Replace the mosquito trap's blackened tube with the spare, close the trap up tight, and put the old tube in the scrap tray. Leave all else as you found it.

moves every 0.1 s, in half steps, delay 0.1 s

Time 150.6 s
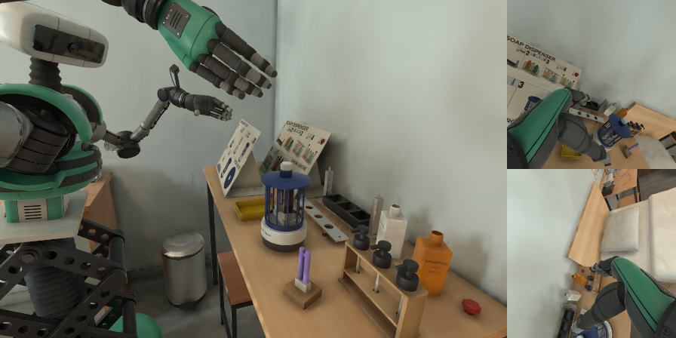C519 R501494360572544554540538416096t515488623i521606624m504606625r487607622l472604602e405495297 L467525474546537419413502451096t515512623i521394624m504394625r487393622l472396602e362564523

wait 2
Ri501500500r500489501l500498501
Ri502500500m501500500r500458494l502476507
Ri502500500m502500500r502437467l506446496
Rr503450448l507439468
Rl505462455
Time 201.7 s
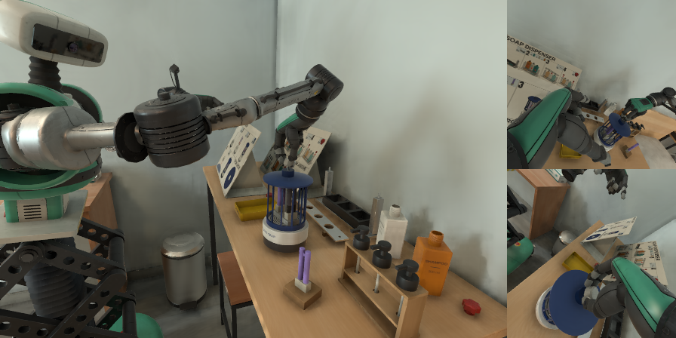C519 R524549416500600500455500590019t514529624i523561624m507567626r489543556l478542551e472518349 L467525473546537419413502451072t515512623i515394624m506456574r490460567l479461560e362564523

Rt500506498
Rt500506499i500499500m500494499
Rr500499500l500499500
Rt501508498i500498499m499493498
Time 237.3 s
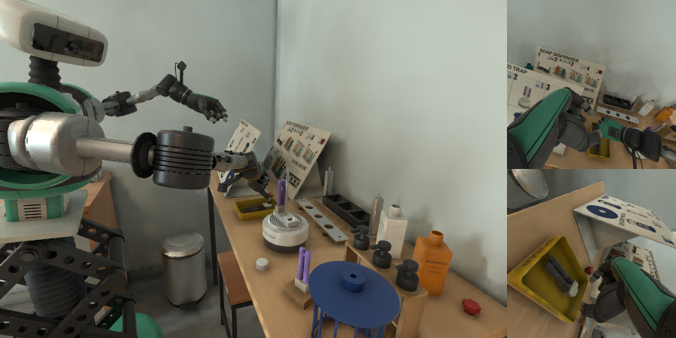C519 R511593463557580521472495596030t515516624i515579625m507544574r490540566l478539559e472532351 L471532477552564443426500433017t515475624i516431625m507457574r490460566l478461560e359522535

R491450467540534512500
R493456465543536514500
R495456464545536513500
R492458463545536515500
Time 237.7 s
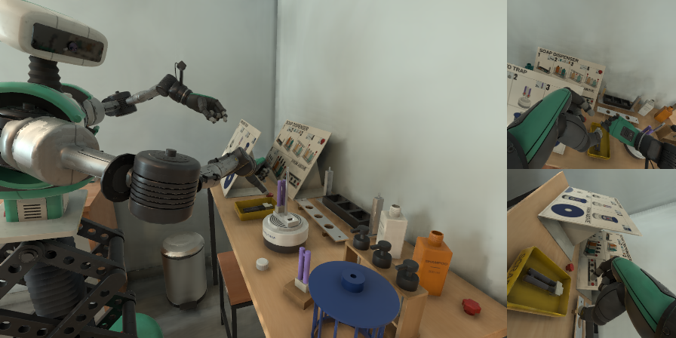C519 R509582457555578530496466594035t515512624i515581625m507544574r490540566l478539559e466543336 L470532477552564443426500433017t515475624i516431625m507457574r490460566l478461560e359522535

R492462461543536516500
R489468457544534517500
R488474455544534519500
R487480450545532521500
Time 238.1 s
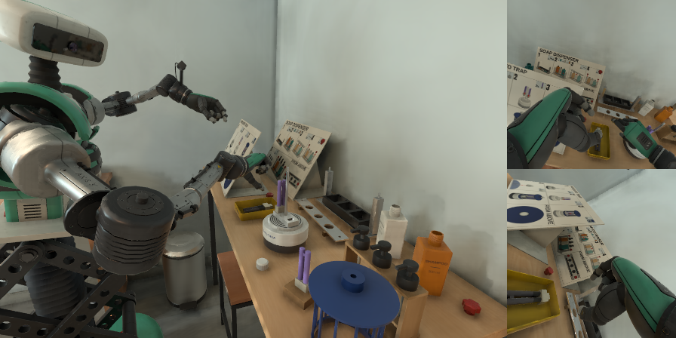C519 R507574449554573541523440577035t515512624i515581625m507544574r490540566l478539559e457554327 L470531477552564443426500433017t515475624i516431625m507457574r490460566l478461560e359522535

R484486448545530521500e448536458
R481494445545528523500e448528458
R479500443546528527500
R478508440545526530500
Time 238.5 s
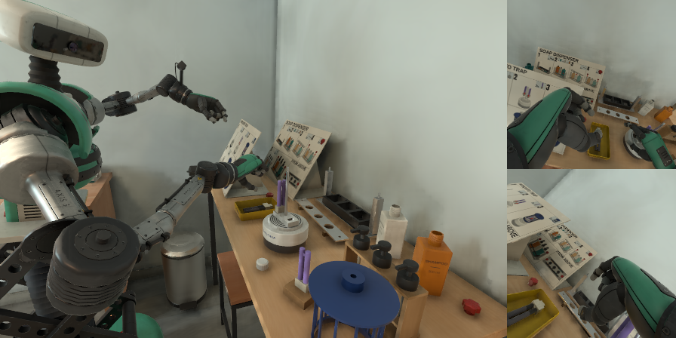C519 R504571441553568551544427552035t515512624i515581625m507544574r490540566l478539559e449559320 L470532477552564443426500433017t515475624i516431625m507457574r490460566l478461560e359522535

R477514438545522530500
R475520434545520530500
R474524430545520532500e436494455
R475526428544520532500
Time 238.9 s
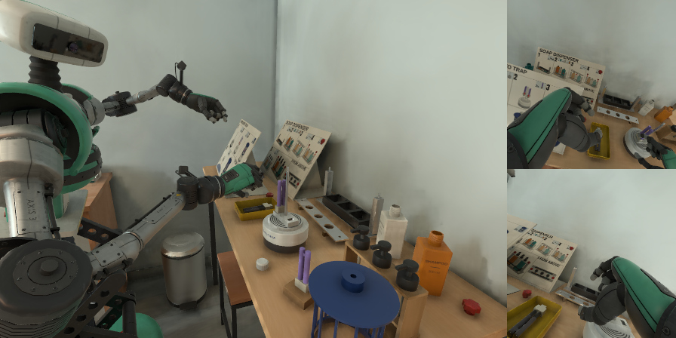C519 R499573427547559566568429516035t515512624i515581625m507544574r490540566l478539559e433560308 L471531477552564443426500433017t515475624i516431625m507457574r490460566l478461560e359522535

R478528425544522532500
R485528417542526533500
R491528409538528535500
R501528401534532535500e430478469
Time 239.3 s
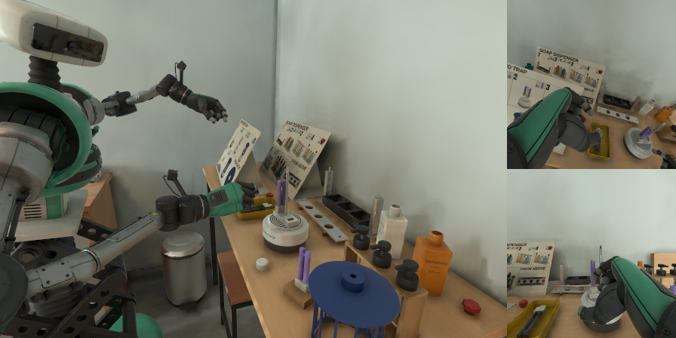C519 R495578412545549575583446485035t515512624i515581625m507544574r490540566l478539559e420557300 L470532477552564443426500433017t515475624i516431625m507457574r490460566l478461560e359522535

R510526396528536536500e429480475
R523524391522540536500e429490483
R533520390513542534500e437498490
R541520390507542533500e465492493
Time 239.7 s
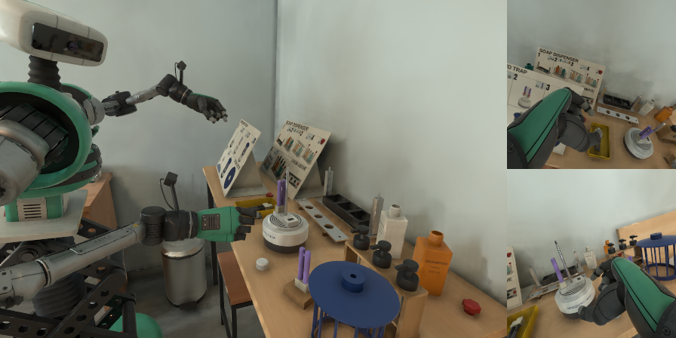C519 R498582391552547572586473456035t515512624i515581625m507544574r490540566l478539559e406554297 L470531477552564443426500433017t515475624i516431625m507457574r490460566l478461560e359522535

R544516393502540532500e479496497
R548516392500540533500
R549516396500538531500
R556522421500532525500e541486498
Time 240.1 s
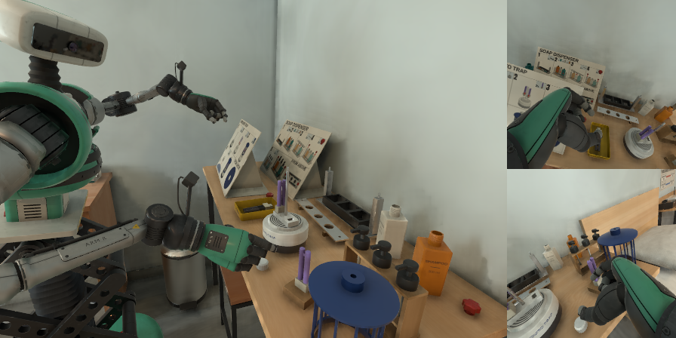C519 R507585372557556560576490436035t515512624i515581625m507544574r490540566l478539559e403553296 L470532477552564443426500433017t515475624i516431625m507457574r490460566l478461560e359522535

R562530453500522516500e562484500
R555528480499512511500
R538520496
R519510501
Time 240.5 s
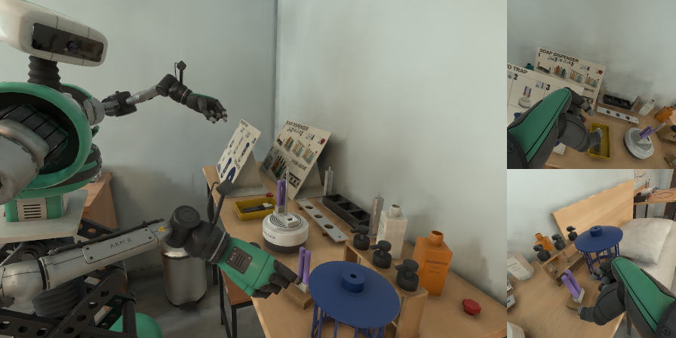C519 R518591360558564551566500425035t515512624i515581625m507544574r490540566l478539559e413550296 L471531477552564443426500433017t515475624i516431625m507457574r490460566l478461560e359522535

hold
hold
hold
R505508505t500502500i500498500
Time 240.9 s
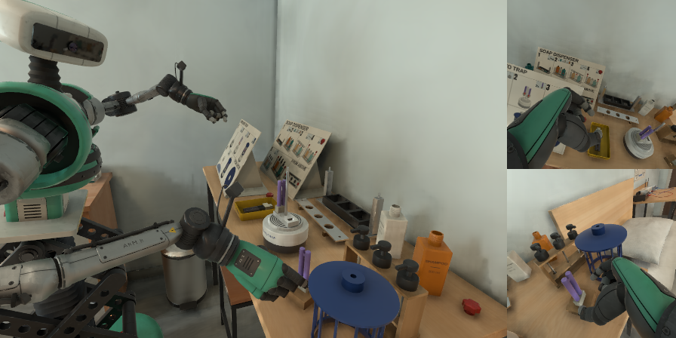C519 R521592360558564550565500424035t515512624i515581625m507544574r490540566l478539559e416550296 L470531477552564443426500433017t515475624i516431625m507457574r490460566l478461560e359522535

R513518509t500505500i500496500
R522528515t501511499i501491499m500500498r500500498l501500498
R525536518500498500500t500502500i500497500m499500500r500500501l501500500
R525534518t500504500i500496500r500500501e533510514
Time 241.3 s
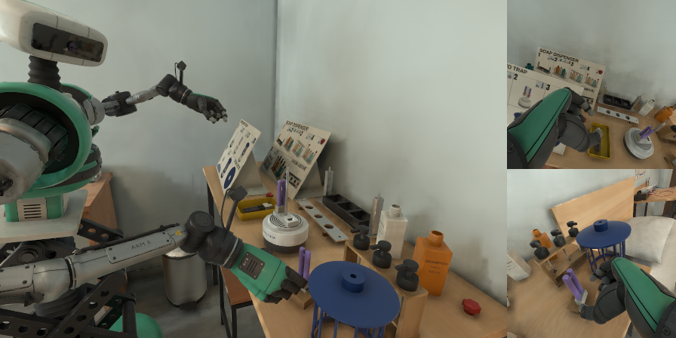C519 R523596362558564550565500424028t515517624i516577625m507544574r490540565l478539559e420550297 L470531477552564443426500433017t515475624i516431625m507457574r490460566l478461560e359522535

R519530516t499497501i499502501m500500501l500500501e522518515
R514524513e516516512
R511518510e511512510
R506510507t500499500e505508505
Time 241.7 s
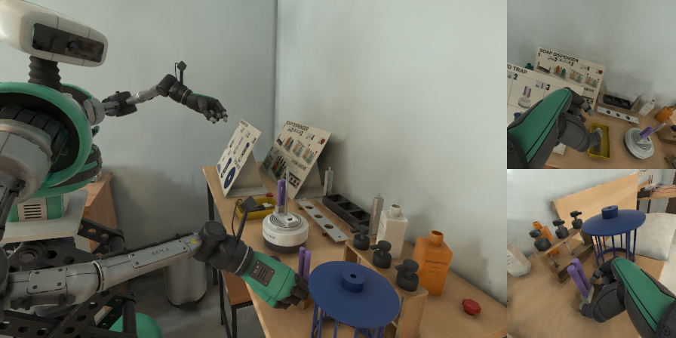C519 R528603365558564550566500425027t515518625i515576626m506544574r490540566l479539559e427553301 L471531477552564443426500433017t515475624i516431625m507457574r490460566l478461560e359522535

R501504502e502502501
hold
Rt500504500i500496500
Rt500510500i500493500
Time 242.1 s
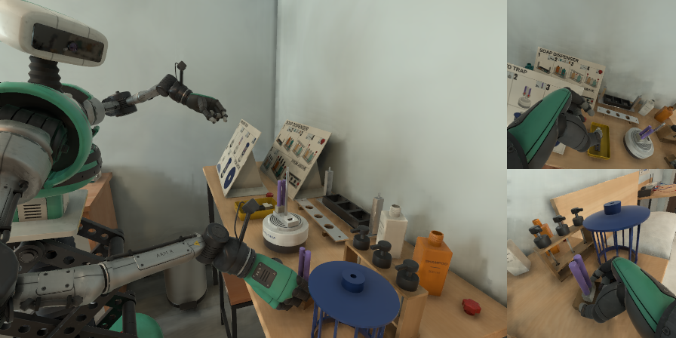C519 R528604366558564550566500425028t515517625i515576626m506544574r490540566l479539559e427553301 L471531477552564443426500433017t515475624i516431625m507457574r490460566l478461560e359522535

Rt500506500i500493500
Rt500504499i500494499
Rt501510497i502487497m500500498r500500498l500500498
Rt501517496i502481495m500500497r500500497
Rt501520496i502480495m500500497r500500497l501500497
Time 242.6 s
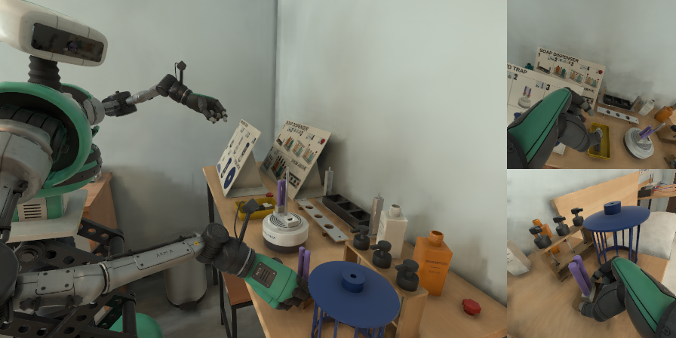C519 R528604366557564550566500425026t515518625i515574626m506544573r490540565l479539558e427553301 L471532477552564443426500433017t515475624i516431625m507457574r490460566l478461560e359522535

Rm500500497r500500497
Rm500500497r500500497l501501497
Rm500500497r500500497
Rm500500497r500500497l500500498
Rl500500498
R500498500t501516497i502486497m500500501r500501500l501500500
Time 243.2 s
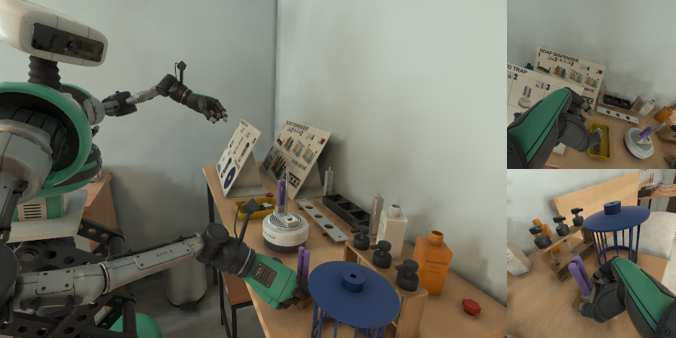C519 R528603366558564550566500425026t515518625i515574626m506544567r490540560l479540554e427553301 L470532477552564443426500433017t515475624i516431625m507457574r490460566l478461560e359522535

Rt501508499i501494499m500500505r500501504l501499502
Rt500502500i501500500m500500506r500500504l500499505
R500498500t500501500i500501500m500500506r500500502
Rr500500502l500500503
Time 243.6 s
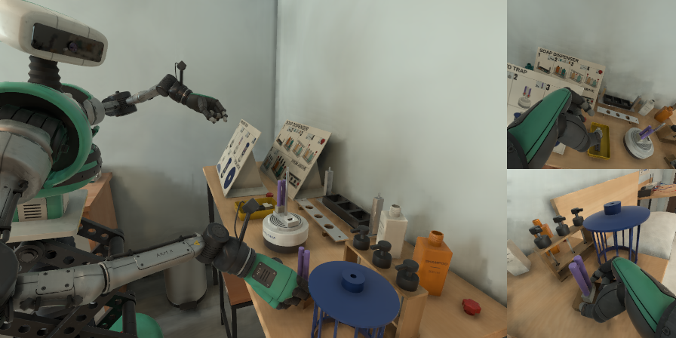C519 R528603366557564550566500425026t515518625i515575626m507544572r490540563l479539557e427553301 L471532477552564443426500433017t515475624i516431625m507457574r490460566l478461560e359522535

Ri500500499r500500502
R500496500l500500501
R500494500t500504500i500496500r500500502l500500501
R500494500t500506499i500493500
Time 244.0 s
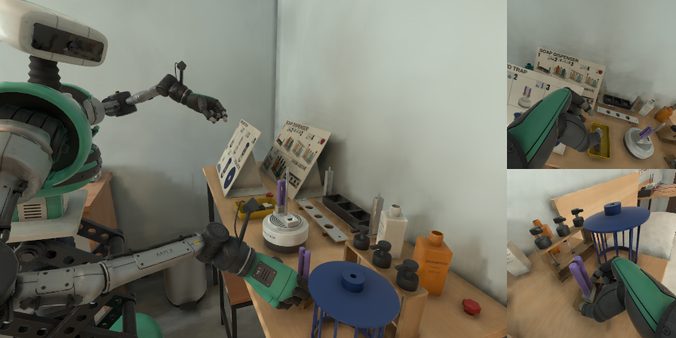C519 R528603366558564550566500425025t515519625i515574625m507544575r490540565l479539559e427553301 L470532477552564443426500433017t515475624i516431625m507457574r490460566l478461560e359522535

Ri500496500
Rt500505500i500495500
Ri500496500
Rt500499500i500499500
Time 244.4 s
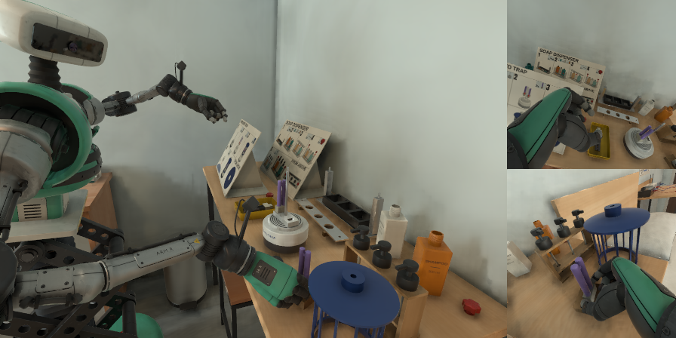C519 R528602366558564550566500425017t515524624i515569625m507544575r490540566l479539560e427552301 L470532477552564443426500433017t515475624i516431625m507457574r490460566l478461560e359522535

Rt501505498i501494498m500500499r500500499l500500499
Rt501512497i502488497m500500497r500500497l501500497
Rt501517496i502485496
Rm500500497r500500497l501501497
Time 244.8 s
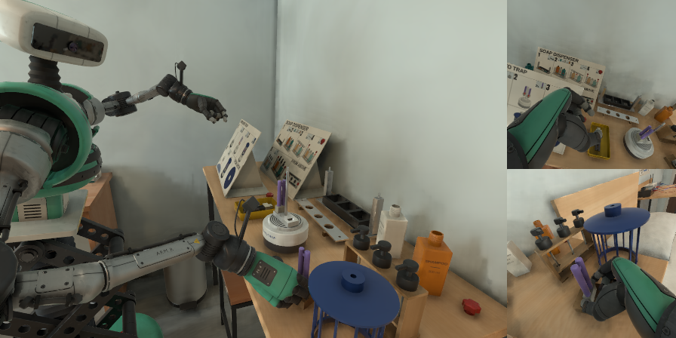C519 R528602366557564550566500425016t515525624i516567625m507544573r490540564l479539558e427552301 L471532477552564443426500433017t515475624i516431625m507457574r490460566l478461560e359522535

Rt501516496i501484496m500500497r500500497l501500497
Ri502484496m500500497l500500498
Rm500500497r500500497l500500498
R498498501m500500497l500500498
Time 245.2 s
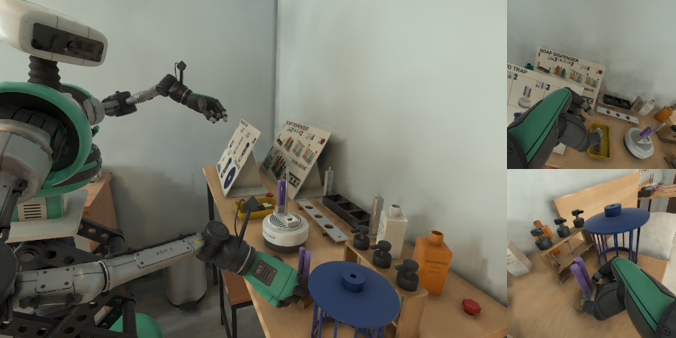C519 R528602366558564550566500425015t515526624i516567625m507544569r491540560l479539554e427552301 L470532477552564443426500433017t515475624i516431625m507457574r490460566l478461560e359522535

R498486501t502516496m500500497r500501497l500501498
R499472502
R492458510m500500497l500501499e504478493
R487448522r499501498l500501499e509476494
